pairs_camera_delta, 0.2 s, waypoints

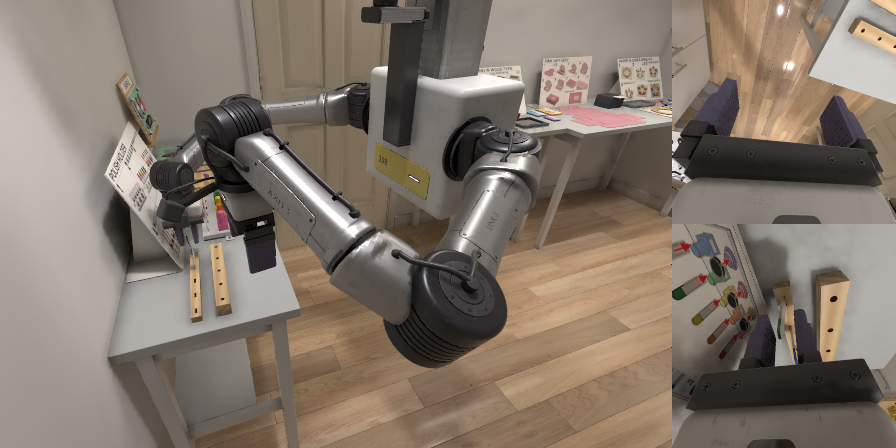R -385 35 923, 0 84 54, 95 -17 27, 24. L -130 30 543, 0 85 53, -47 -47 74, 94. Base. Camera 601, 0 -85 -53

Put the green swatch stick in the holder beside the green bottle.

R: position x=+0 y=+5 z=+3 | L: position x=+0 y=+1 z=+0
